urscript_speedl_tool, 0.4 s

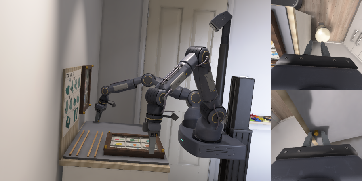R -241 460 1980, -24 97 5, -23 -1 -97, 31. L 95 373 1133, 0 100 0, 3 0 -100, 28. Base. Camera 1332, 1 11 99, 100 -8 0

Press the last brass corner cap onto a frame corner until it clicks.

speedl(in_tool([0.003, 0.000, 0.005, 0.00, 0.00, 0.00]), a=5) # right
rq_move(183) # right
speedl(in_tool([0.000, 0.000, 0.000, 0.00, 0.00, 0.00]), a=5) # left
rq_move(191) # left
set_base([0.000, 0.000, 0.000])
